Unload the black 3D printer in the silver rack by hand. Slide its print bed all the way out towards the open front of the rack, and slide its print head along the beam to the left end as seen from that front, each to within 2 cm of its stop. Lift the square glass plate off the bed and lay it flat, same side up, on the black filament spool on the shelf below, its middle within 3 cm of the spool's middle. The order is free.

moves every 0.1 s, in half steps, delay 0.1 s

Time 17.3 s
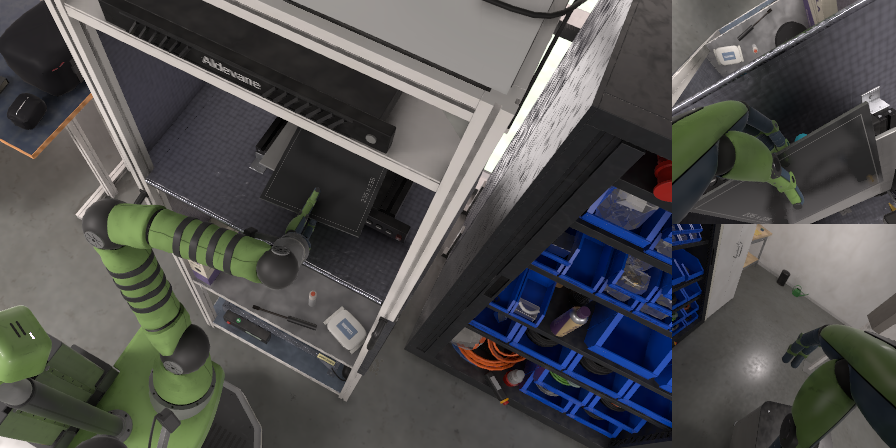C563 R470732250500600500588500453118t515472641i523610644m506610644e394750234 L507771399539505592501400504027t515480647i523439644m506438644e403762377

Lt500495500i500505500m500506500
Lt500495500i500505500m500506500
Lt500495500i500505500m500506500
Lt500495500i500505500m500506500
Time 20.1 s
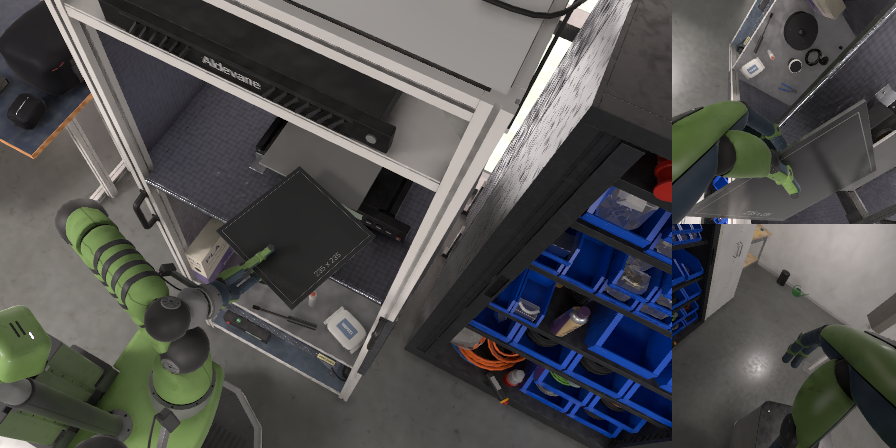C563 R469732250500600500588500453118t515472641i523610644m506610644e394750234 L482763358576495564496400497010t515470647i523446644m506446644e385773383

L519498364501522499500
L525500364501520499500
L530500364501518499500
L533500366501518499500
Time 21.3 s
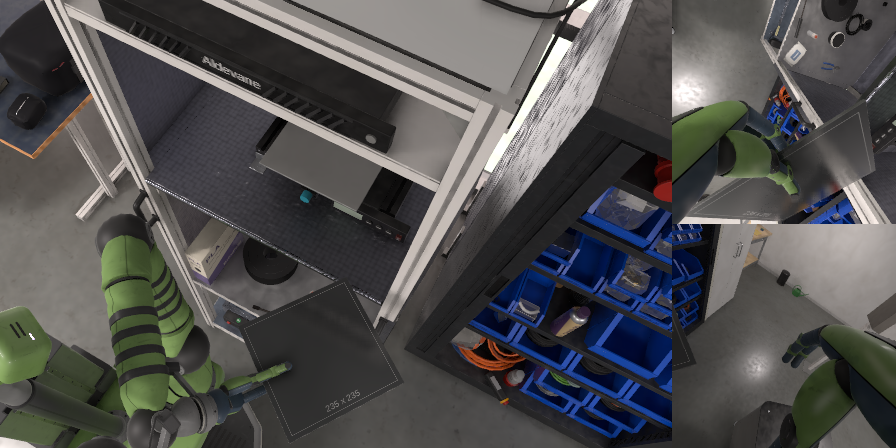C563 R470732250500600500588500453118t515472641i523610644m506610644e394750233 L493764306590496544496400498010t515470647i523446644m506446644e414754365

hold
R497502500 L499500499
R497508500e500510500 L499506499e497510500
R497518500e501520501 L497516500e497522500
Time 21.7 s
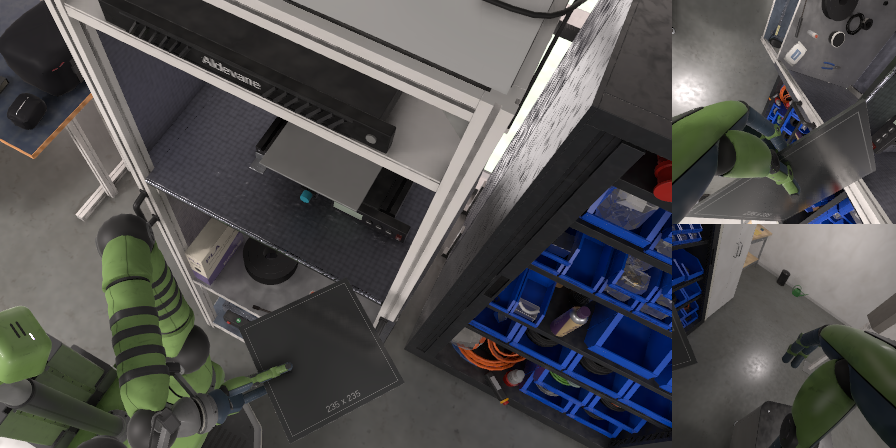C563 R470733250500600500588500453118t515472641i523610644m506610644e393750233 L493764306590496543496400498010t515470647i523446644m506446644e414754365

R499530499e503534503 L497528500501500496500e497534500
R499540499e501544501 L497538500e499544501
R499552499e496548496 L499550499e499550501
R497562500e487550488 L499560499e497554500
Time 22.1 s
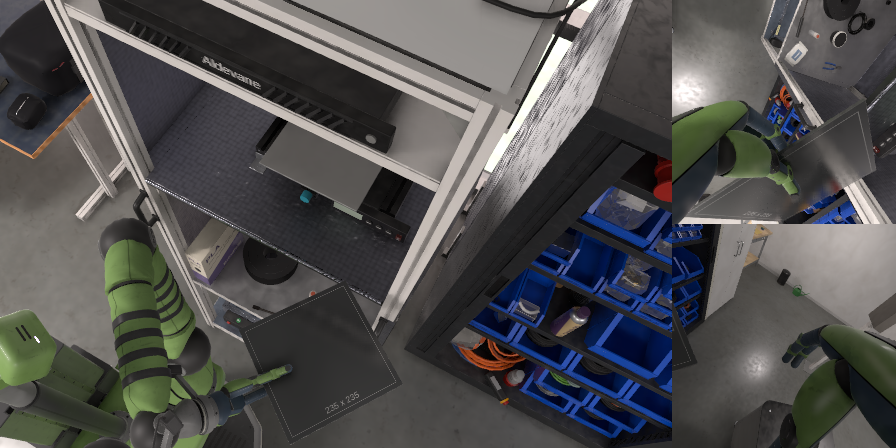C563 R470739250500600500588500453118t515472641i523610644m506610644e393757233 L493771306590495543495400498010t515470647i523446644m506446644e414761365

R496562499e487550488 L499560499e497554500
R496556499e493552493 L497554500e497554500
R497552497e499552499 L497550500e499552501
R499550499e500552500 L499550501e499552501
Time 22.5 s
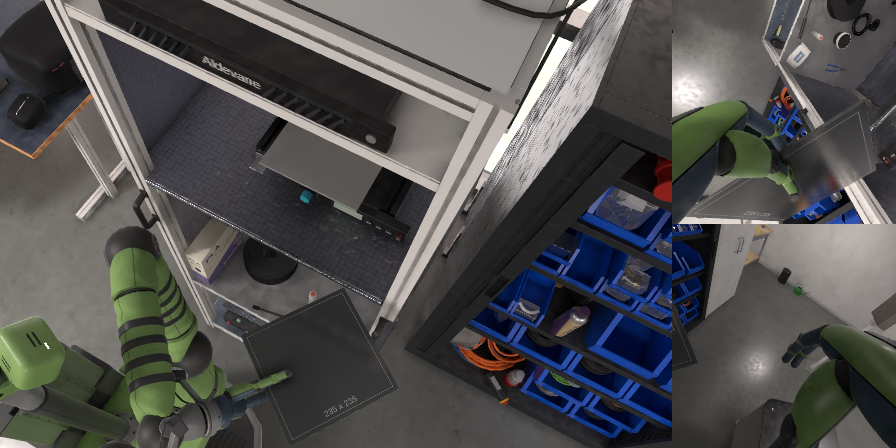C563 R470751250500600500588500453118t515472641i523610644m506610644e392765232 L493782306590495543495400498010t515470647i523446644m506446644e414770365

R499552499e499552499 L500550500e499552501
R497550500e500552500 L499548499e499552499
R497552500e499552499 L497550500e499552499
R497550500e501552501 L497548500e497552500
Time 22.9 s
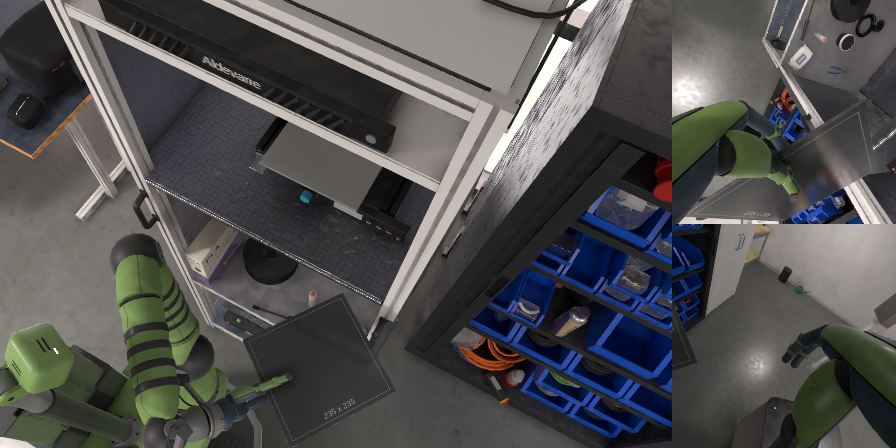C563 R470760250500600500588500453118t515472641i523610644m506610644e391774232 L493791306590495543495400498010t515470647i523446644m506446644e414779365

R499552499e499552499 L497550500e499552501
R499550499e501552501 L499548499e500552500
R499552499e500552500 L499550499e500552500
R497550500e503552503 L499548499e499552499
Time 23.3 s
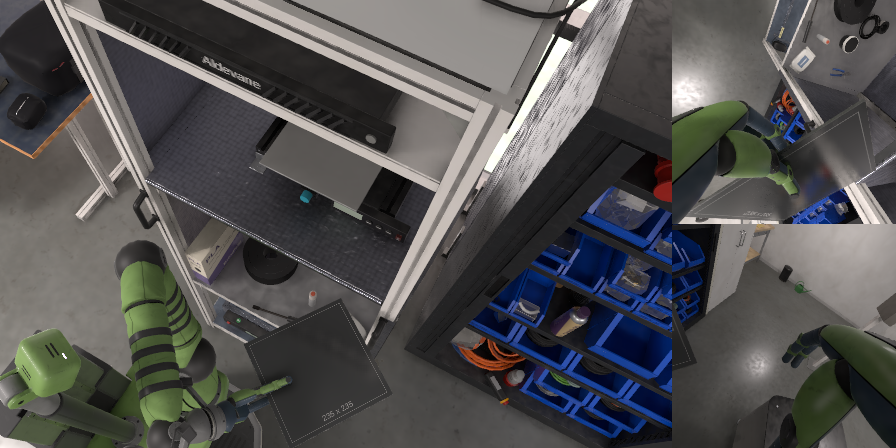C563 R470768250500600500588500453118t515472641i523610644m506610644e391783231 L493799306590495543495400498010t515470647i523446644m506446644e414788365

R497550500e501552501 L499548501e497552500
R497550500e500552500 L497548500e497552500
R499550499e500552500 L497548500e499552501
R499550499e501552501 L499548499e500552500
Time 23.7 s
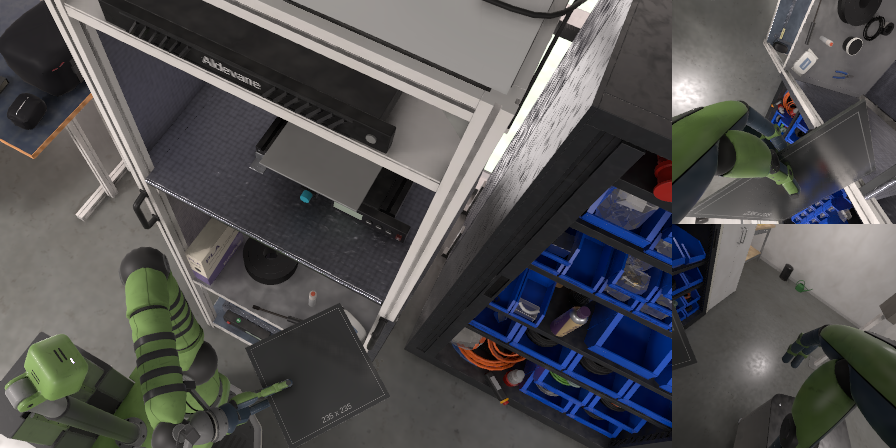C563 R470776250500600500588500453118t515472641i523610644m506610644e391792231 L493808306590495543495400498010t515470647i523446644m506446644e414797365

R499550499e501552501 L499548499e500552500
R499552501e500552500 L500550500i498510496m500507497e499552499
R497550500e500552500 L499548499e497552500
R497550500e500552500 L497548500e497552500
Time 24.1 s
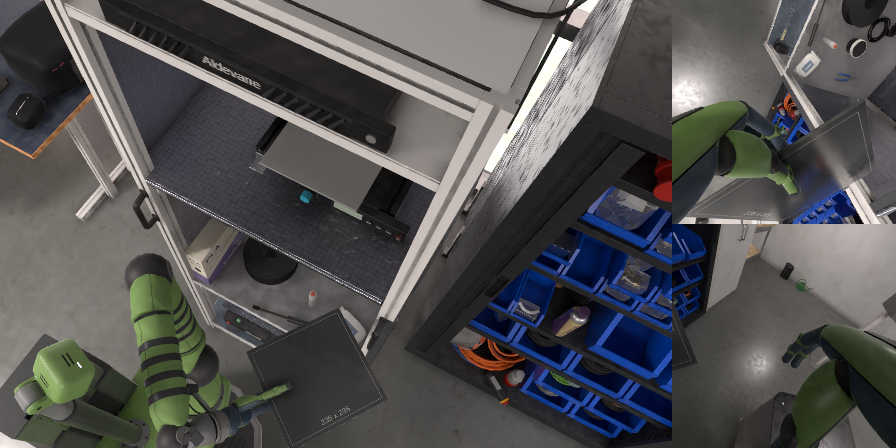C563 R470785250500600500588500453118t515472641i523610644m506610644e392801232 L493817306590495543495400498010t515470647i523446644m506446644e414806365

R499546499e504552504 L497544500e500552500
R499540499e513554512 L497538500e500552500
R499528499e515544513 L500526500e501542499
R497516500e510528509 L500514500e500526500
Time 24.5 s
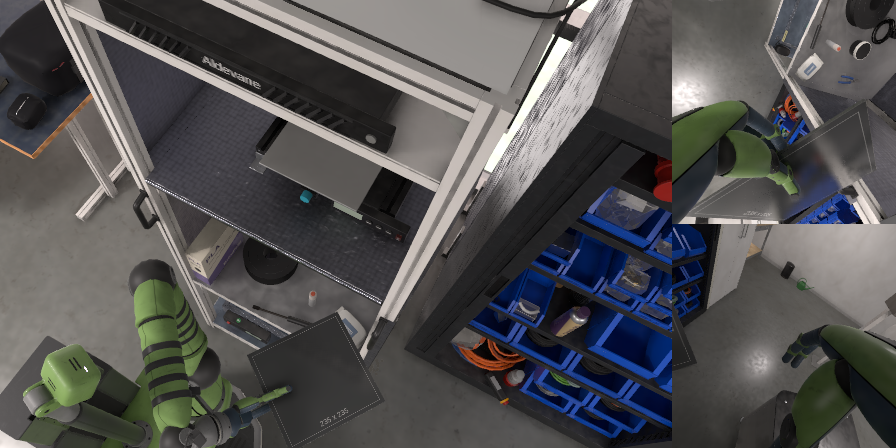C563 R470793250500600500588500453118t515472641i523610644m506610644e393810233 L493825306590495543495400498010t515470647i523446644m506446644e414814365

Le500510500
hold
hold
L499500499
R499506499e499506499 L499504499
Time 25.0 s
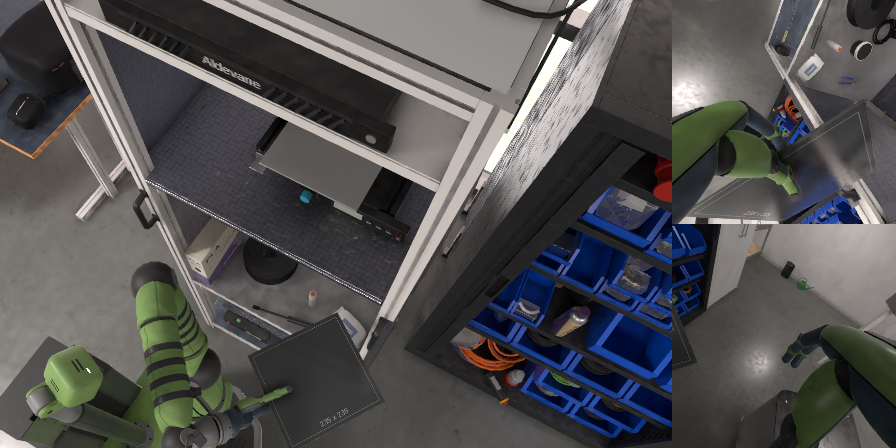C563 R470793250500600500588500453118t515472641i523610644m506610644e394811234 L493825306590495543495400498010t515470647i523446644m506446644e414815365

R499514499e499514499 L499512499e497514500
R499524499e500526500 L497522500e497526500
R497534500e500536500 L497532500e497536500
R497544500e499544499 L497544500e497546500
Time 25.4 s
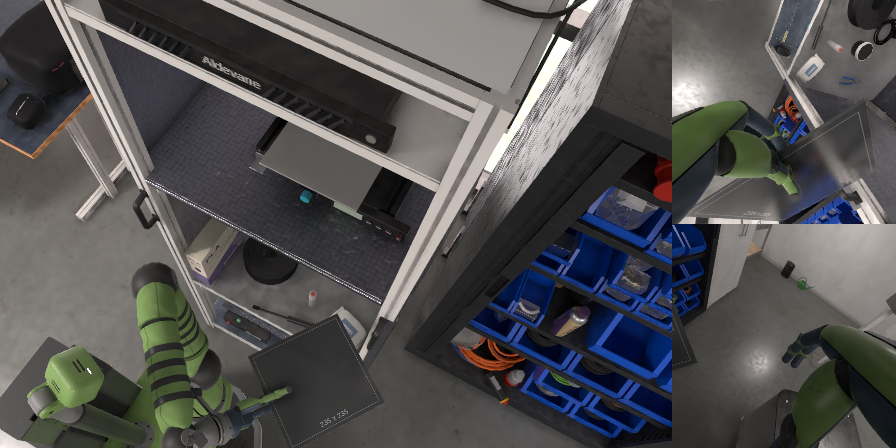C563 R470797250500600500588500453118t515472641i523610644m506610644e394815233 L493829306590495543495400498010t515470647i523446644m506446644e414819365

R499556499e493548493 L499552499e497550500
R499564499e485550487 L499562499e497554500
R499564499e487550488 L499560499e499554501
R497556500e494552495 L499556501e499554501
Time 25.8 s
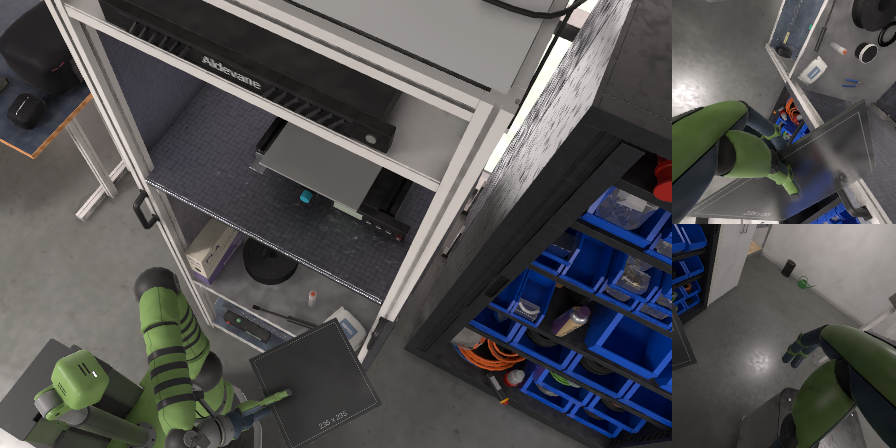C563 R470807250500600500588500453118t515472641i523610644m506610644e392823232 L493839305590495543495400498010t515470647i523446644m506446644e414828365

R497552500e499552499 L499550501e499552501
R499550501e500552500 L499550501e497552500
R500550500e501552501 L499548499e499552499
R499550499e500552500 L499550499e499552499
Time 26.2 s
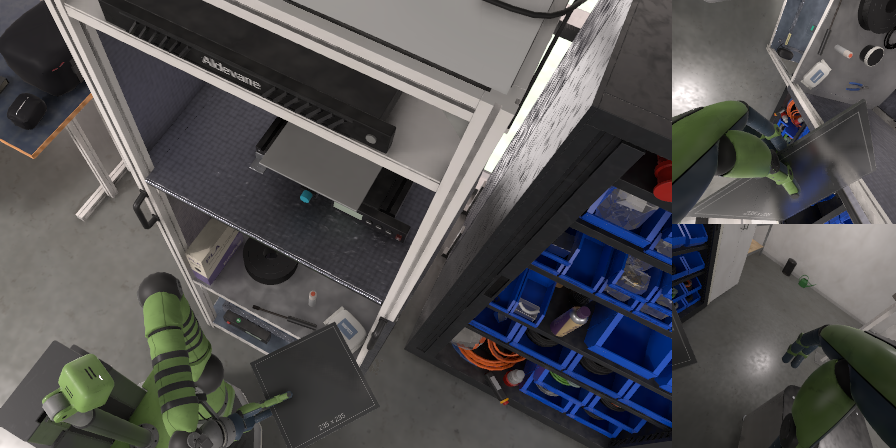C563 R470815250500600500588500453118t515472641i523610644m506610644e392832232 L493847306590495543495400498010t515470647i523446644m506446644e414837365

R499550499e501552501 L499548499e500552500
R497552500e499552499 L497550500e499552501
R497550500e500552500 L497548500e499552501
R497550500e501552501 L499548501e499552499
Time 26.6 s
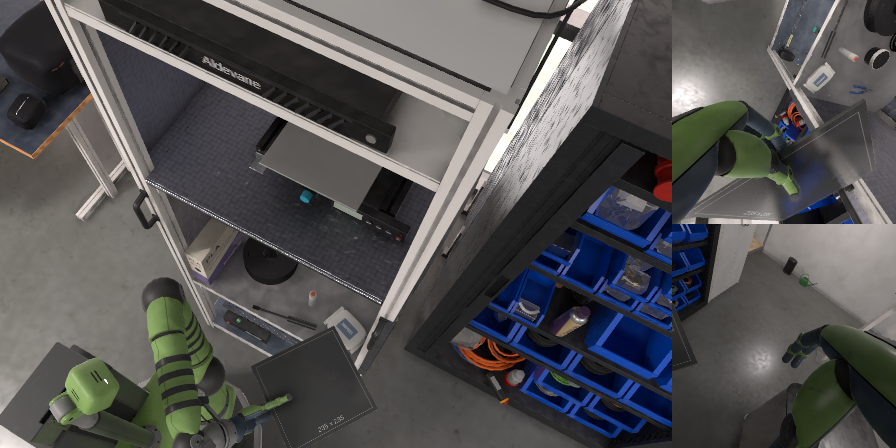C563 R470825250500600500588500453118t515472641i523610644m506610644e391841231 L493857306590495543495400498010t515470647i523446644m506446644e414846365

R499552499e500552500 L500548500e499552499
R499550499e501552501 L500548500e499552499
R499548499e501552501 L499546499e499552499
R499550499e500552500 L499548499e500552500
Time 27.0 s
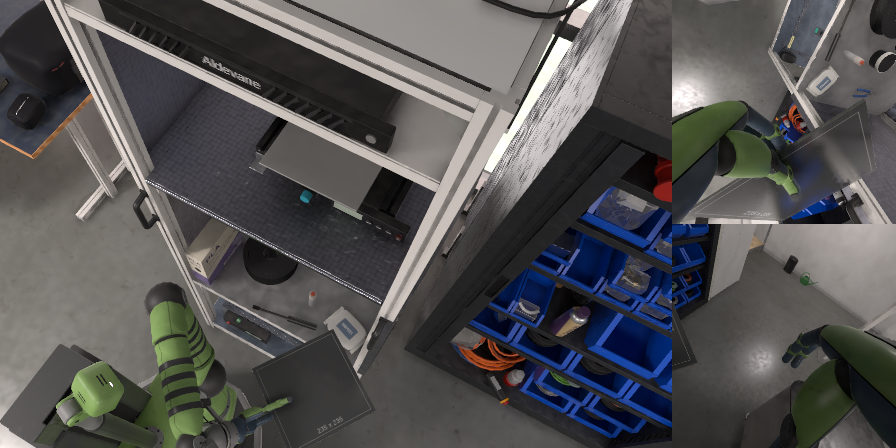C563 R470834250500600500588500453118t515472641i523610644m506610644e392850232 L493866306590495543495400498010t515470647i523446644m506446644e414855365

R500552500e499552499 L499550499e500552500
R499550501e500552500 L499548499e499552501
R497550500e500552500 L497548500e497552500
R497552500e499552499 L497550500e497552500
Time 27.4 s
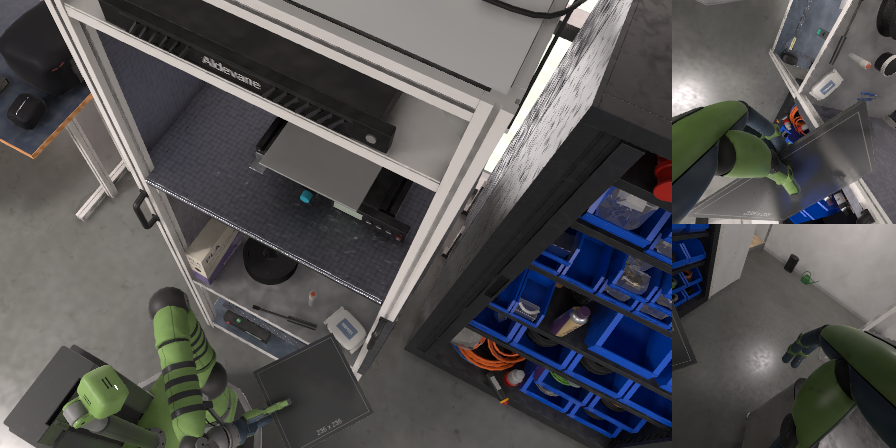C563 R470843250500600500588500453118t515472641i523610644m506610644e392859232 L493875306590495543495400498010t515470647i523446644m506446644e414863365

R499552499e500552500 L499550501e499552501
R499550499e500552500 L500548500e500552500
R499548499e503552503 L500546500e500552500
R499550499e501552501 L499548499e499552499
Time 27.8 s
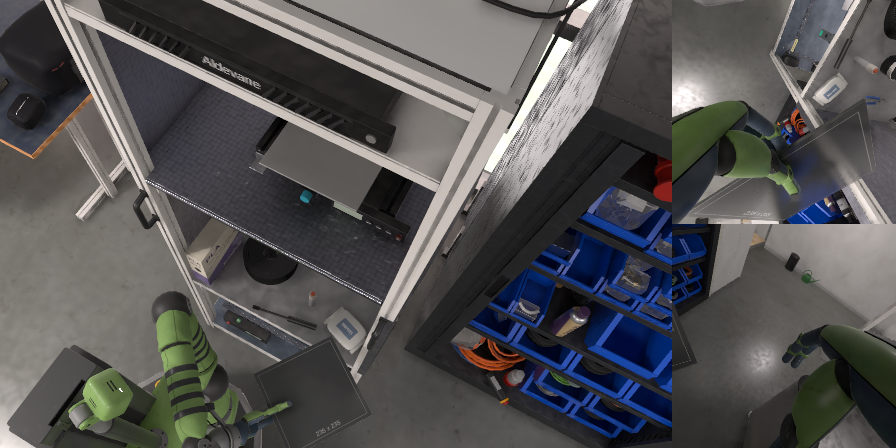C563 R470851250500600500588500453118t515472641i523610644m506610644e392868232 L493882306590495543495400498010t515470647i523446644m506446644e414872365

R500552500e500552500 L499550499e497552500
R499548501e503552503 L499548499e499552499
R497542500e510554509 L499540501e500552500
R497530500e515548513 L499530501e500544500
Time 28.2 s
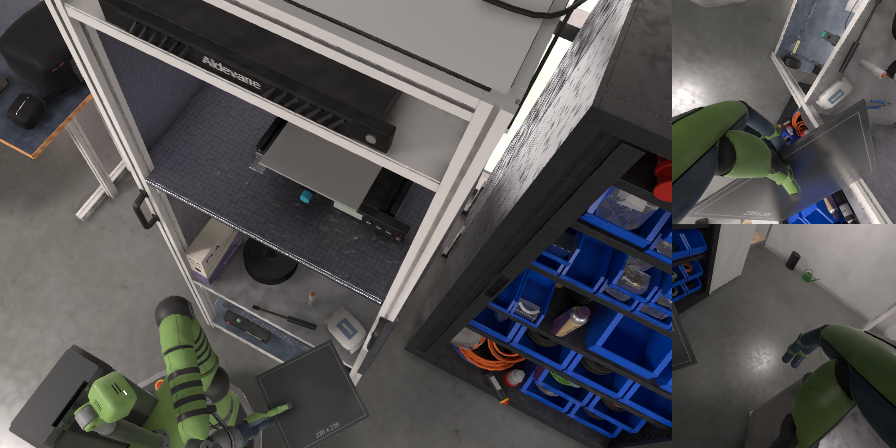C563 R470859250500600500588500453118t515472641i523610644m506610644e392877232 L493891305590495543495400498010t515470647i523446644m506446644e414881365

R499520499e510534509 L499518501e500530500
L499506499e499514499
hold
hold
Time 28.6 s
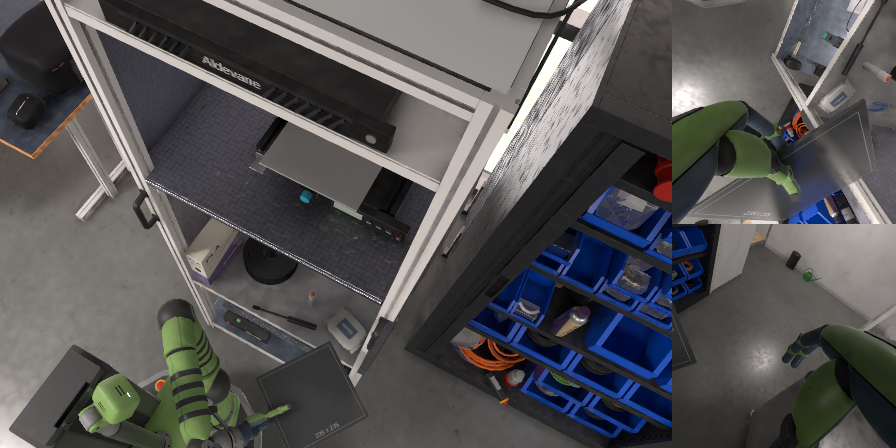C563 R470863250500600500588500453118t515472641i523610644m506610644e394881234 L493894306590495543495400498010t515470647i523446644m506446644e414885365

hold
L497506516501494499500
L495512536501488499500
L491520561501478499500
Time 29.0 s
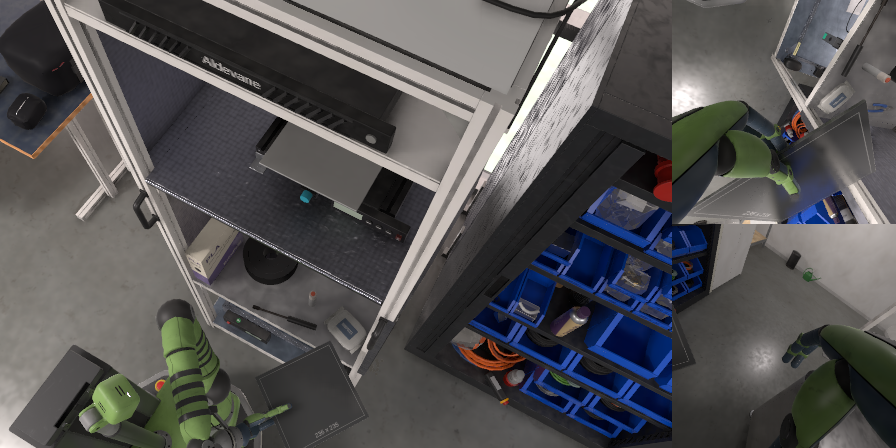C563 R470863250500600500588500453118t515472641i523610644m506610644e394881234 L492896309588495547496400498010t515470647i523446644m506446644e413885366

L489524581501470499500
L487530596503462500500
L486534603503460500500
L486536608503458500500
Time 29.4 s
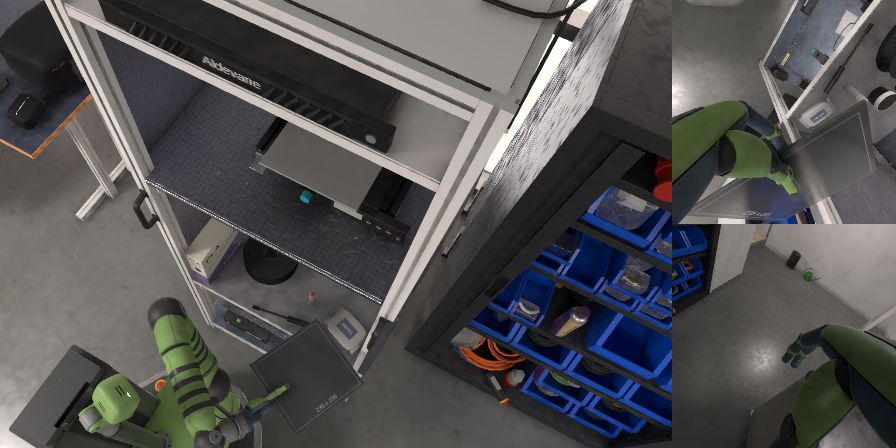C563 R470863250500600500588500453118t515472641i523610644m506610644e394881234 L490901327576495565497400496010t515470647i523446644m506446644e405888367

L488538613503458500500
L491540618503460500500e445520502
L496542622501464501500e446520503
L500544623500468500500e449522506
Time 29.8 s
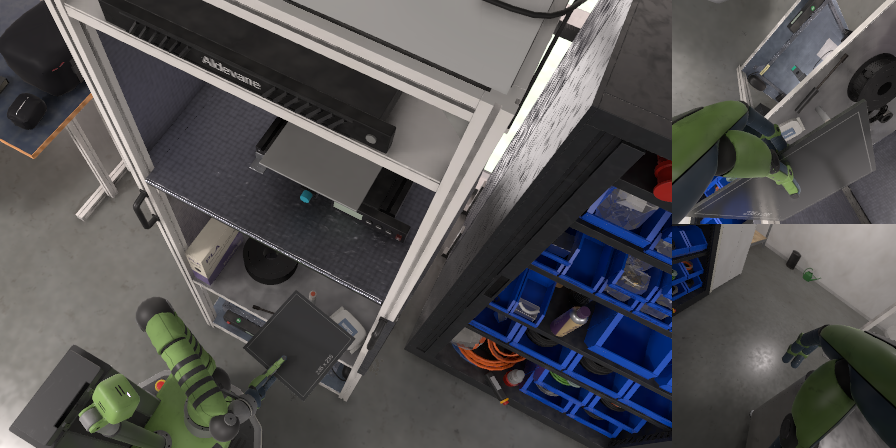C563 R470863250500600500588500453118t515472641i523610644m506610644e394881234 L488909348560496580499400495010t515470647i523446644m506446644e396891368

L504546624501474499500e454524510
L510548624503482500500e455526514
L513550624503490500500e456530517
L510548624e452536521
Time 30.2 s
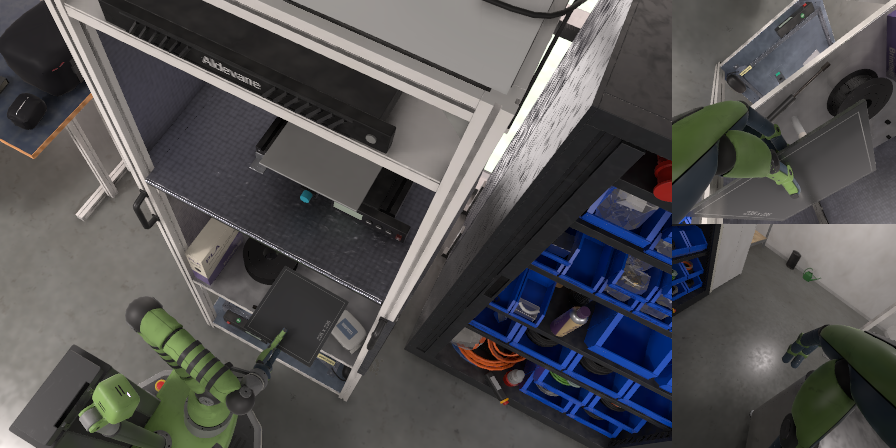C563 R470863250500600500588500453118t515472641i523610644m506610644e394881233 L489917370551496586500400495010t515470647i523446644m506446644e388895370

L500546623501498499500e443544525
L481540620e432554525
L464534615e422566524
L444528608
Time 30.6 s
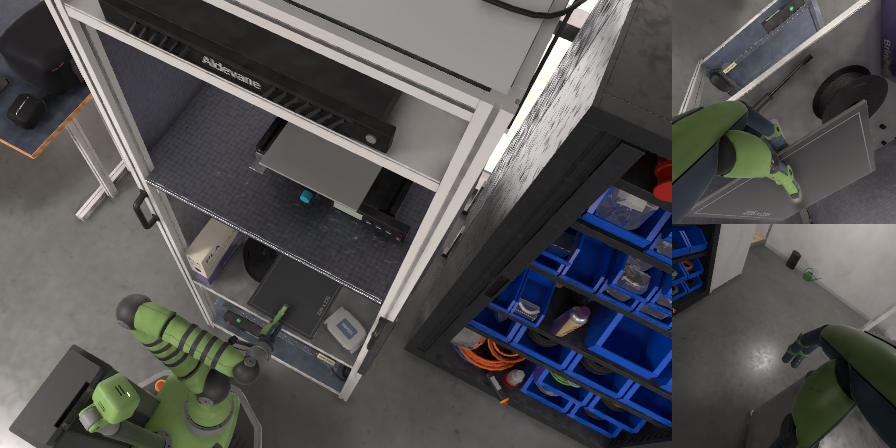C563 R470863250500600500588500453118t515472641i523610644m506610644e394881233 L486925391550496587500400495010t515470647i523446644m506446644e377904375

L429520600
L422514591
L424512582
L436508566
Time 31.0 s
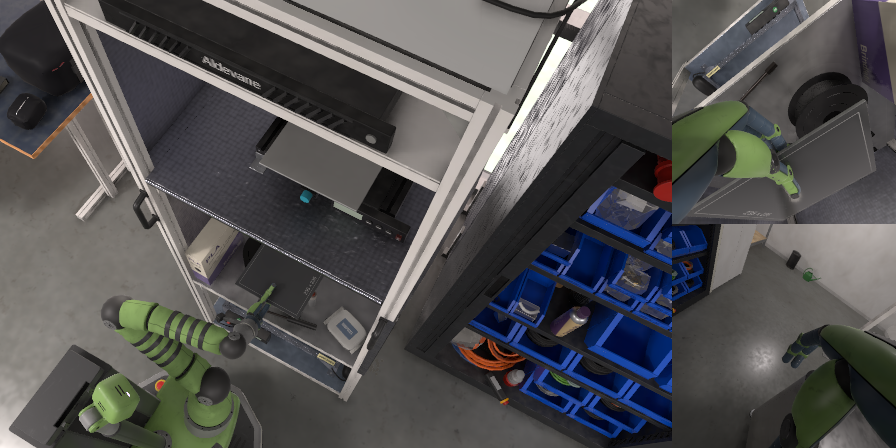C563 R470863250500600500588500453118t515472641i523610644m506610644e394881233 L475928405550496586500400495010t515470647i523446644m506446644e361921378

L452506548
L470500527
hold
hold
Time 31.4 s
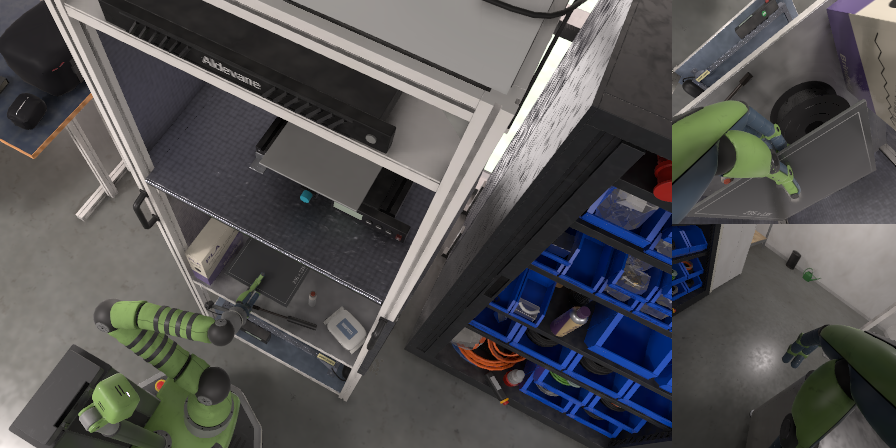C563 R469863250500600500588500453118t515472641i523610644m506610644e394881233 L468929412550496586500400495010t515470647i523446644m507446644e355929378

hold
hold
hold
Lm499507498
L503496500
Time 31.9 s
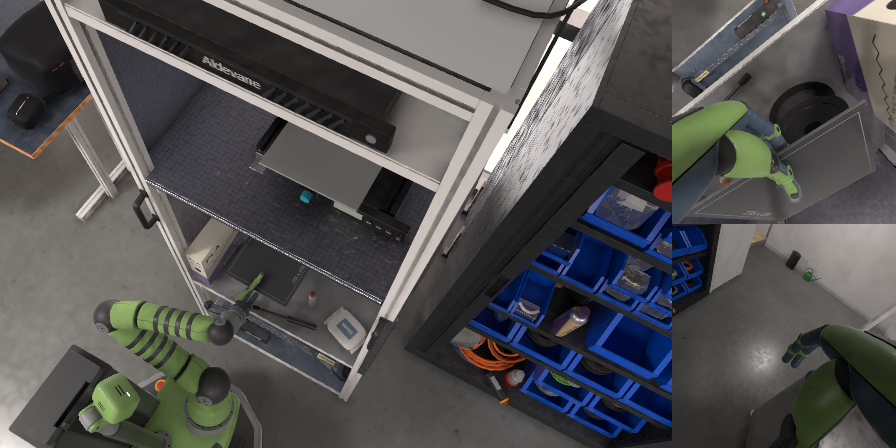C563 R470863250500600500588500453118t515472641i523610644m506610644e394881233 L468929412550496586500400495010t515470647i523446644m506446645e355929378

L503496500503500500500
hold
hold
hold
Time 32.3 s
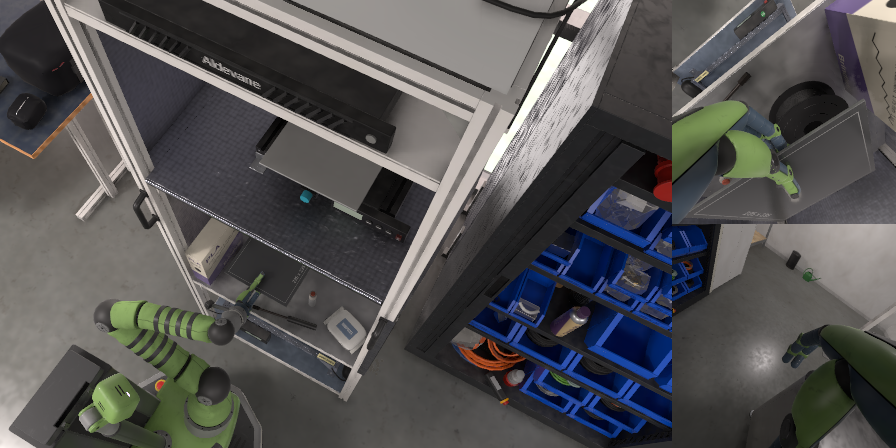C563 R470863250500600500588500453118t515472641i523610644m506610644e394881233 L469929412550496586501400495010t515470647i523446644m506446645e355928378

L495510503500500500500
L486524509499500501500
L478542515493498505500
L473552521490498505500
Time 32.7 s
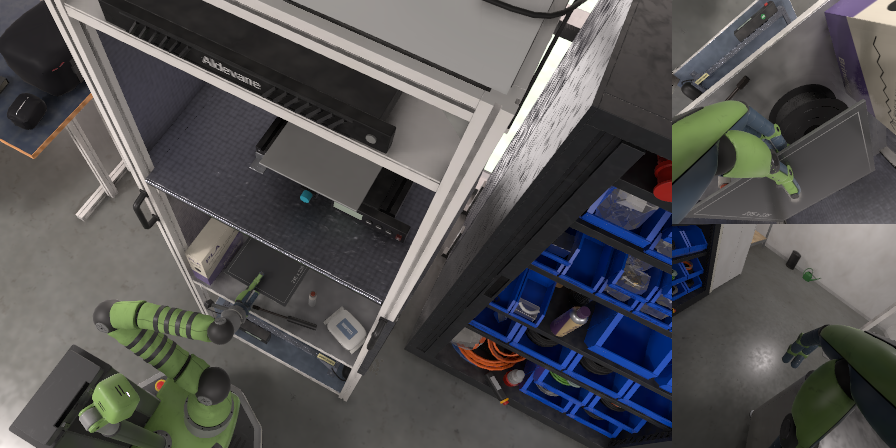C563 R469863250500600500588500453118t515472641i523610644m506610644e394881233 L466934414550500587503400498010t515470647i523446644m506446645e354931379

L469560523489498506500
L469564523488500508500
L472562523488500508500e481548507
L474560523486498509500
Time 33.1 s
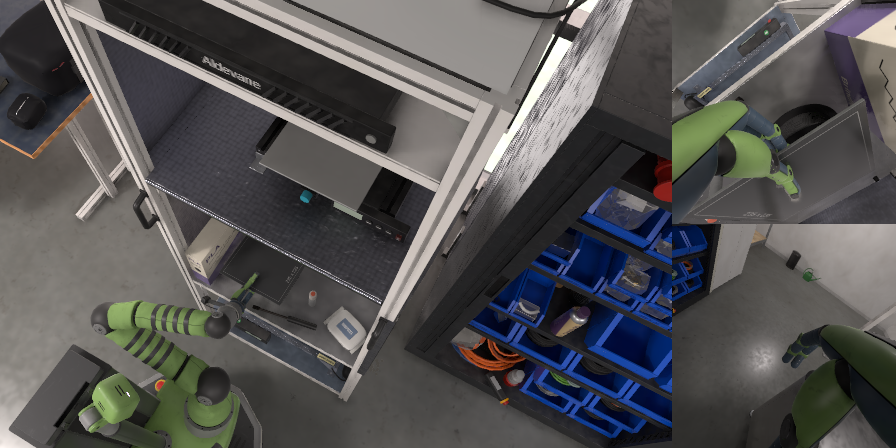C563 R469863250500600500588500453118t515472641i523610644m506610644e394881233 L461946418550509586508400506010t515470647i523446644m506446645e350939379

L483554517485498508500
L489546512484498509500
L496536507484500509500
L500532506484500509500
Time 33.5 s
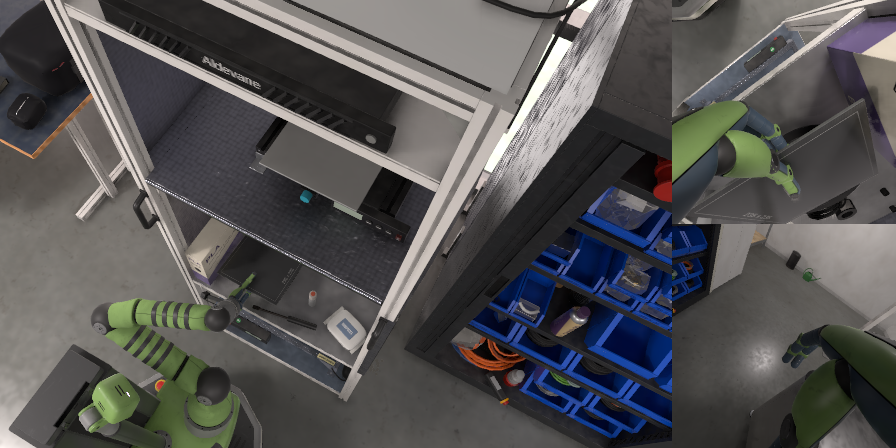C563 R469863250500600500588500453118t515472641i523610644m506610644e394881233 L459954421548520585513402516007t515469647i523447644m506447645e349942380

L502526504485500508500
L501522501486500506500
L501518501489500506500
L501514501490500505500
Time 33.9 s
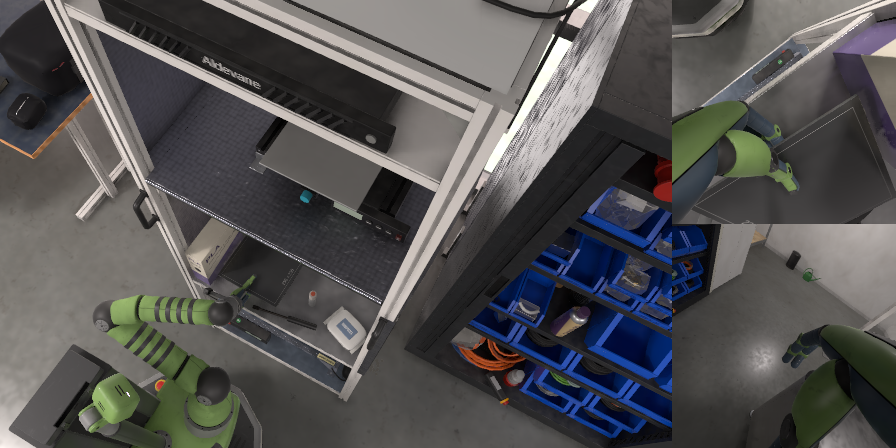C563 R469863250500600500588500453118t515472641i523610644m506610644e394881233 L459959421547529583517404524003t515466646i523448643m506448644e351941382

L500508500t500496500i499507498
hold
L499500499499500501500
Lt500492499i499509497m500506498
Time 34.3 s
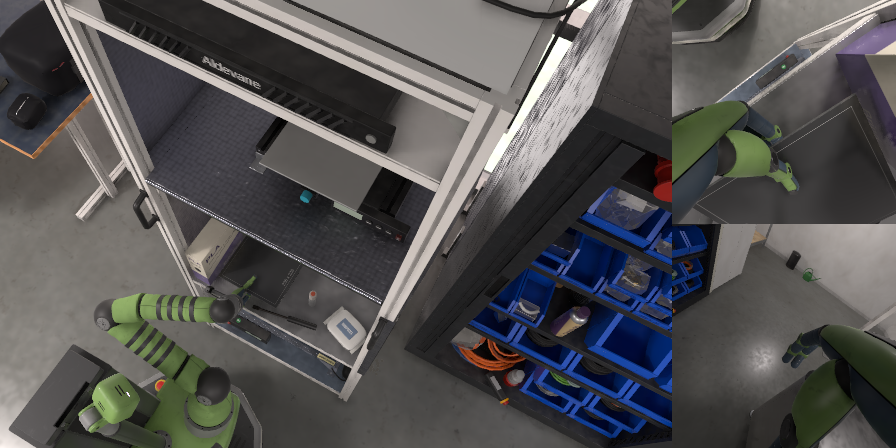C563 R469863250500600500588500453118t515472641i523610644m506610644e394881233 L459960421547532582519405527002t515467647i523449643m506449644e351940383

L501498499
hold
Lt500496500i499504499m500502499
Lt500500501i499500500m500499500
Lt500501501i499499500
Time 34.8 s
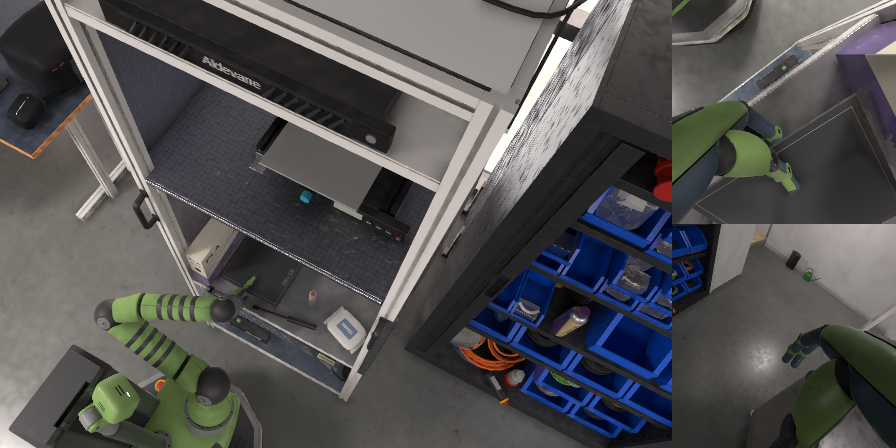C563 R469863250500600500588500453118t515472641i523610644m506610644e394881233 L459960421546533582519406527003t515467647i523449644m506449644e351940383

Lt500502500i500498499m500498499
Lt500503500i500498499m500498499
Lt500503500i500497500m500497500
Lt500509500i500492500m500491500
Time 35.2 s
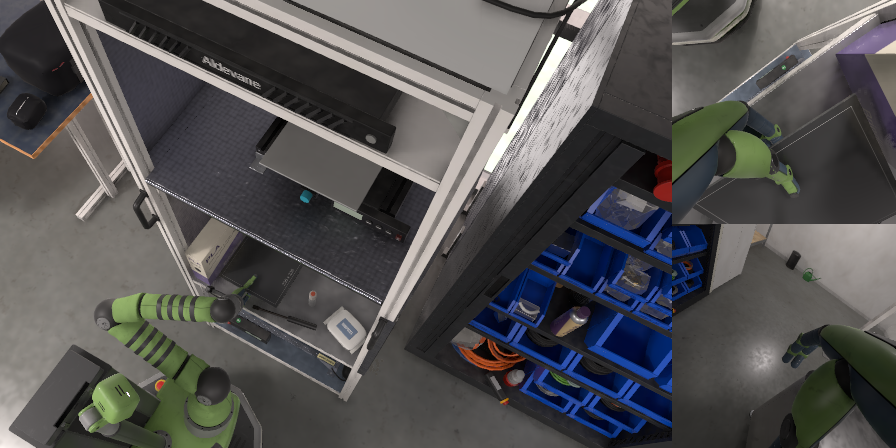C563 R469863250500600500588500453118t515472641i523610644m506610644e394881233 L460960421547533582519406527008t514470647i523447643m506447644e351940383

L499500499m500492500
Li500495500
hold
hold
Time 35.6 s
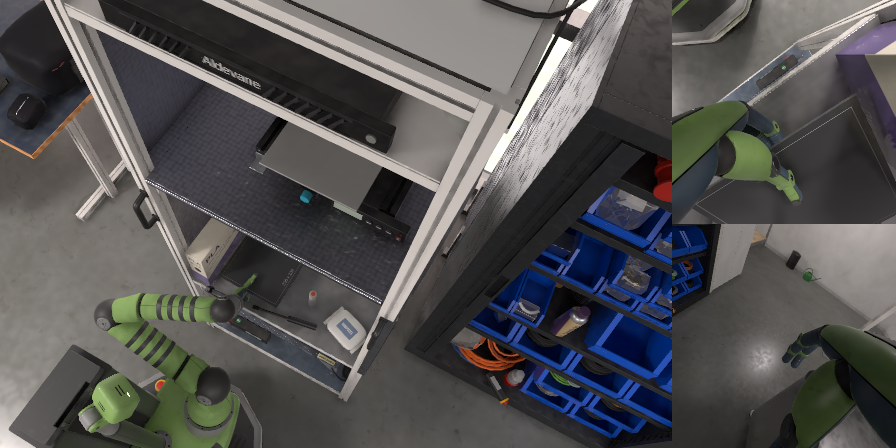C563 R469863250500600500588500453118t515472641i523610644m506610644e394881233 L459960421547533582519406527024t515479647i523440644m506439644e351940383

Lt501501500
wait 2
L501496499489498503500
L501494499479496505500
L498494490480496504500
L492496479
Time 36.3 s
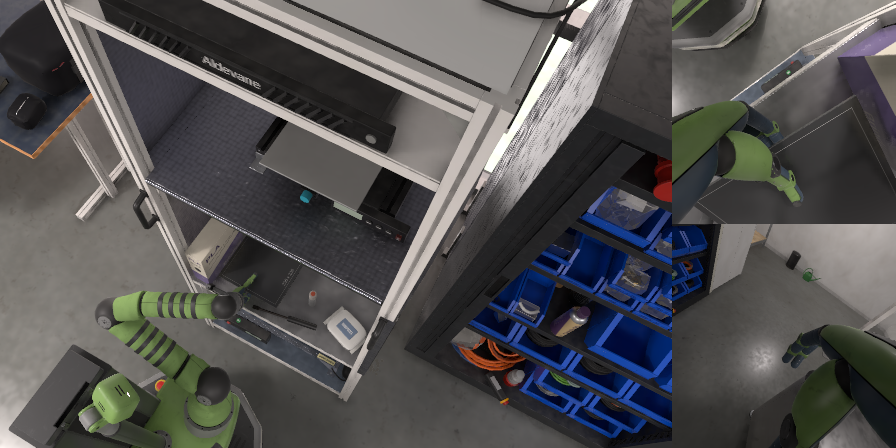C563 R470863250500600500588500453118t515472641i523610644m506610644e394881233 L459960420544541580520409536025t515479647i523440644m506439644e353938383

L479498457
L469498438
L465498426e473518468
L468496428499500501500
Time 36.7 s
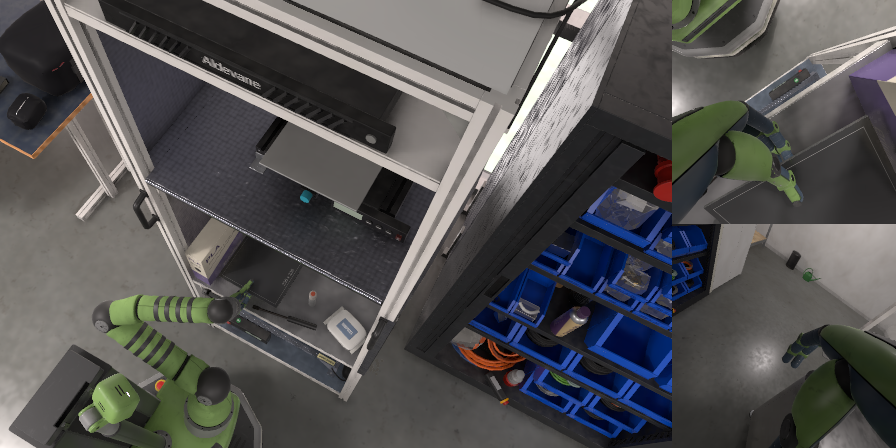C563 R469863250500600500588500453118t515472641i523610644m506610644e394881233 L454960410544542580520409536025t515479647i523440644m506439644e350939379

L476488449
L487478472
L495474488
L500478497
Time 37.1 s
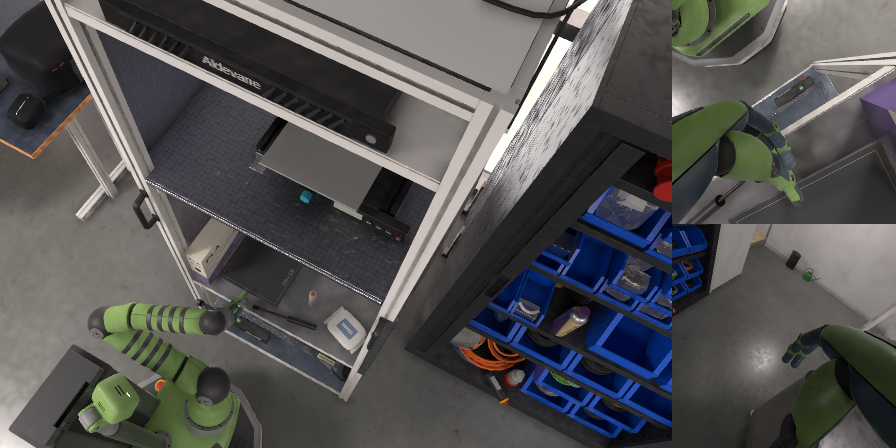C563 R469863250500600500588500453118t515472641i523610644m506610644e394881233 L452957405544543579521410537025t515479647i523440644m506439644e348939376

L505486510
L513494522
L517498532
L520498534
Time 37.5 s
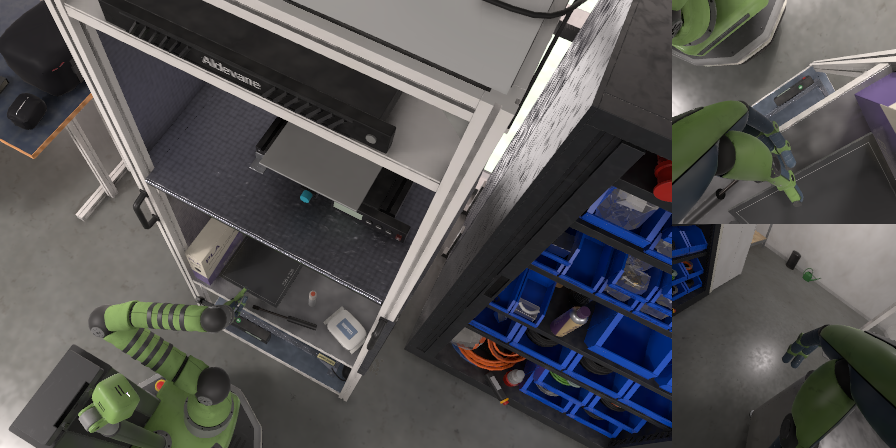C563 R469863250500600500588500453118t515472641i523610644m506610644e394881233 L454956409544543579521410537025t515479647i523440644m506439644e349938378

L519498536
L521498537
L521500537
L521498537m500501500
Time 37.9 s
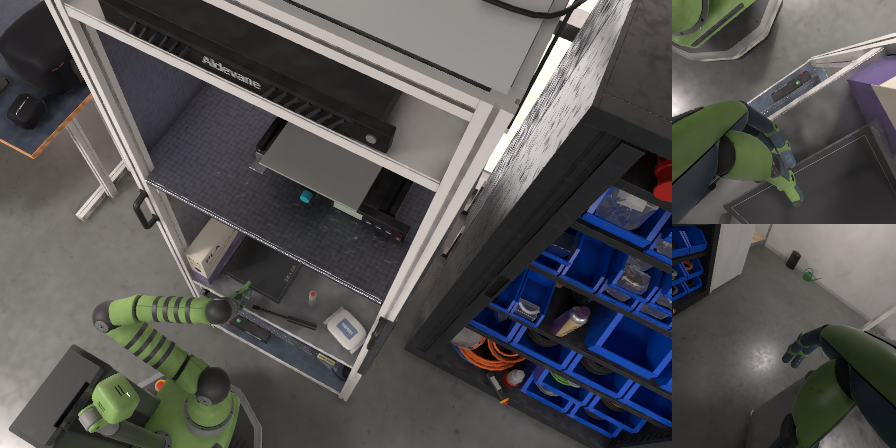C563 R469863250500600500588500453118t515472641i523610644m506610644e394881233 L457956415544543579521410537025t515479647i523439644m506439644e352936381

L519498536
L517498532
L511500521
hold
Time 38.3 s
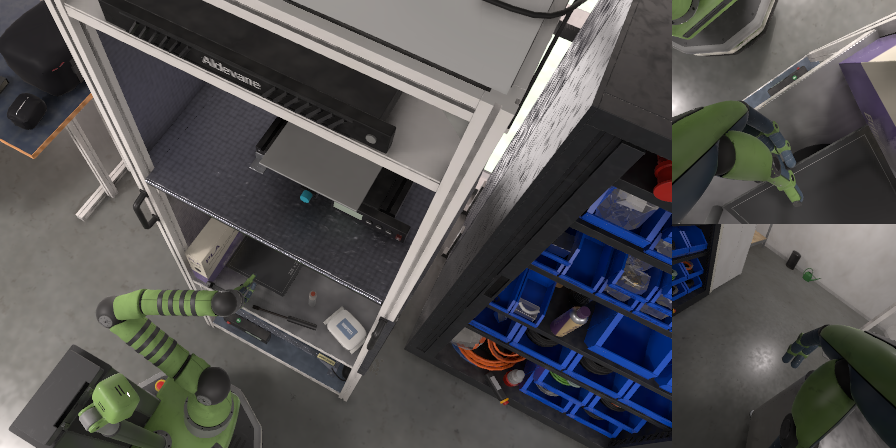C563 R469863250500600500588500453118t515472641i523610644m506610644e394881233 L460956420544543579521410537024t515479647i523439644m506439644e355935384

L501498501
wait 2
L490492481m501501500
L481484461
L470470431501500499500m501500500
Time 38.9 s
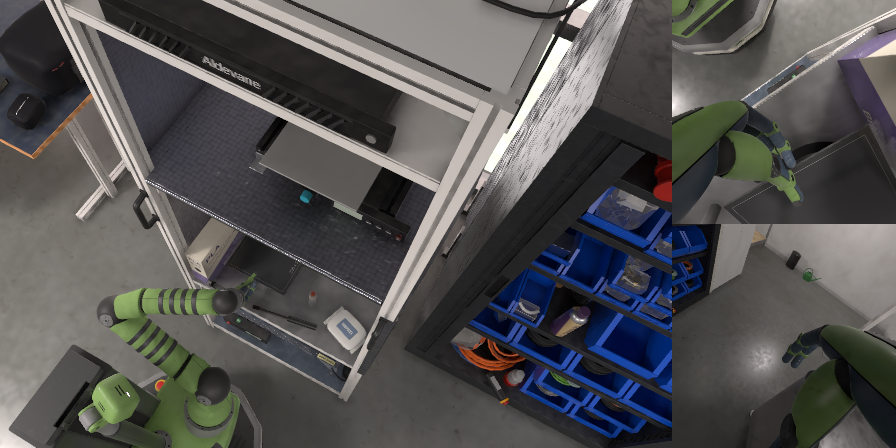C563 R470863250500600500588500453118t515472641i523610644m506610644e394881233 L459955418544543579521410537024t515479647i523439644m507440644e354935382

L467460411504500498500m499499500
L469452400505500497500m499499500
L472452400505500497500
L478458413505498497500
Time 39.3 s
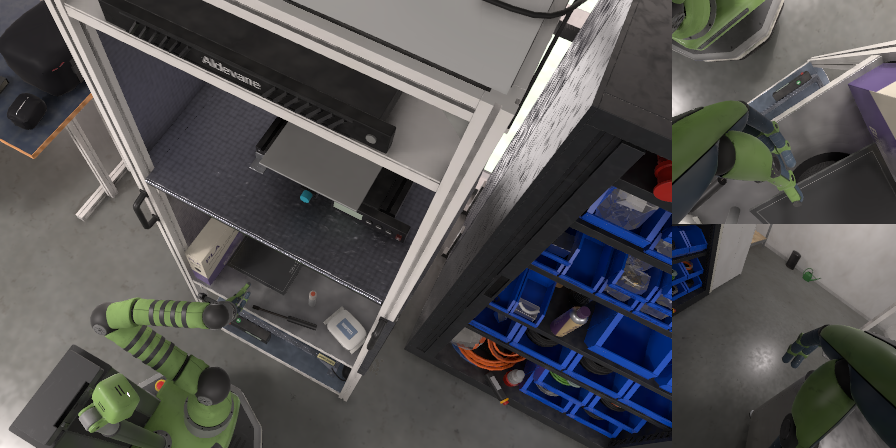C563 R469863250500600500588500453118t515472641i523610644m506610644e394881233 L453948402544540580519408535025t515479647i523439644m506439644e350934375

L483470434
L492482461
hold
hold
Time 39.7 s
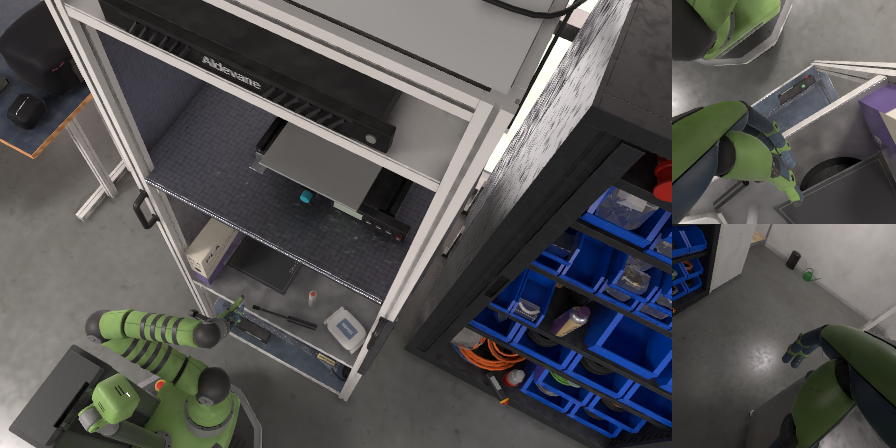C563 R469863250500600500588500453118t515472641i523610644m506610644e394881233 L451944394544538582518407533025t515479647i523439644m506439644e349932371

hold
hold
hold
hold
